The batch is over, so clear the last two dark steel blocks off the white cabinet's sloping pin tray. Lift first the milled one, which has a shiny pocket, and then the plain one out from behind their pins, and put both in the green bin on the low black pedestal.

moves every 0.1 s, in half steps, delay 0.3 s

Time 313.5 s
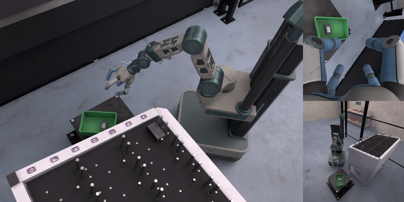C558 R468794457436577492446463576080t500450657i550500657m500550657r450500657e563699451

R500456500e500456500
R500458500e500456500
R500456500e500456500
R502458501e500456500
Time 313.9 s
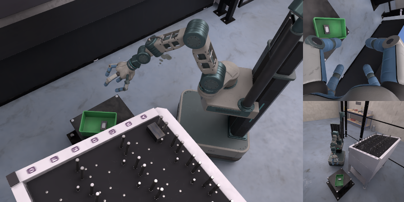C558 R468785457436577492446463576080t500450657i550500657m500550657r450500657e563690451

R500456500e500456500
R500456500e500456500
R499462502e496458502
R500472500e493464503
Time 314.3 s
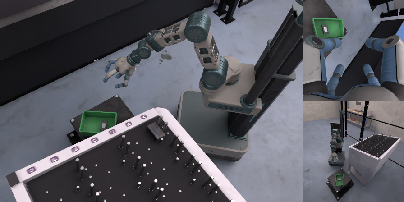C558 R468775457436577492446463576080t500450657i550500657m500550657r450500657e563680451

R500484500e494478501
hold
hold
hold
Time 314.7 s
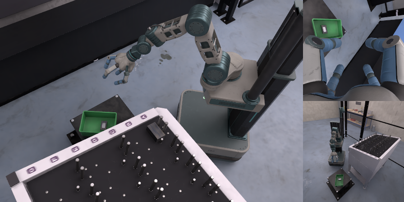C558 R468769457436577492446463576080t500450657i550500657m500550657r450500657e563672451

hold
R510480488500496500500t500497500i503500500m500503500r497500500
R521458471501492498500t500496500i504500500m500504500r496500500
R533438457503490499500
R536428449503488499500
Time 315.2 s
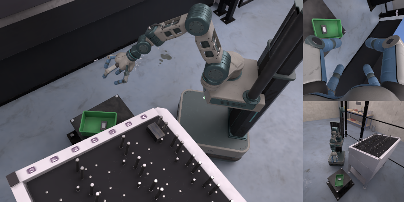C558 R468768457436577492446463576080t500450657i550500657m500550657r450500657e562671451

R542422444503486499500
R543418442504484498500
R544418440504484498500
R541416441503484499500
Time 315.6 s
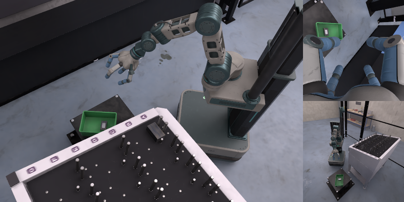C558 R474757449437577488441462571087t500447657i553500657m500553657r447500657e573666446

R542416439501484498500
R544418440502484497500
R544420440504484498500
R543420437503482499500
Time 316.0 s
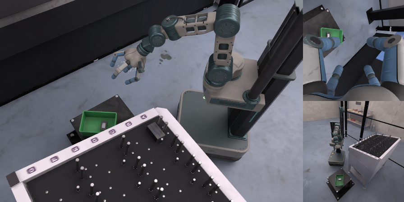C558 R482742438439577484434461564088t500446657i553500657m500553657r447500657e589662440

R545424434503482499500
R549428432504484498500
R552434427503484499500
R554442425501484498500
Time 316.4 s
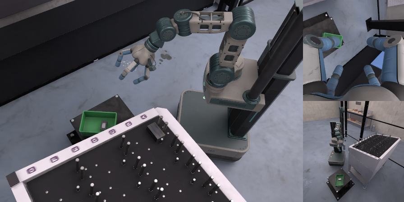C558 R492723424441578478426460554088t500446657i554500657m500553657r447500657e601661436

R556452422501484498500
R559458417503484499500e535500490
R561466413503486499500
R563476414503486499500
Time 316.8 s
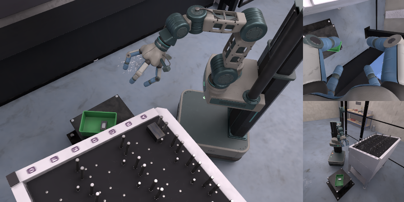C558 R503710410445579474420459545088t500446657i554500657m500554657r447500657e610662435

R563486414502488501500
R564490413502488501500
R564498413502488501500
R558504418502488501500
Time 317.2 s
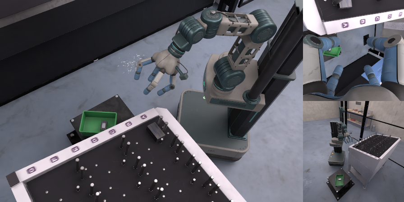C558 R516703392448580470416459535088t500446657i554500657m500554657r447500657e617662434

R550506430502490501500
R540506445
R522504469500496500500
R509500489
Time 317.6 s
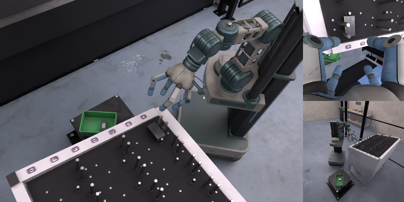C558 R529702374450580466414458528088t500446657i554500657m500554657r447500657e623662433

R500500500
hold
hold
R483516489504500493500
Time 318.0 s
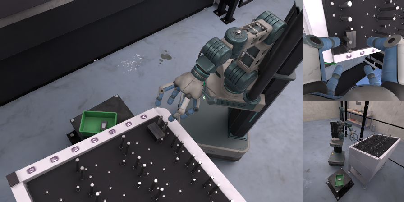C558 R534703367451580465413457525088t500446657i554500657m500554657r447500657e624662432

R468532476509500487500
R457546467512500482500
R460550469511500483500
R466552475510500488500
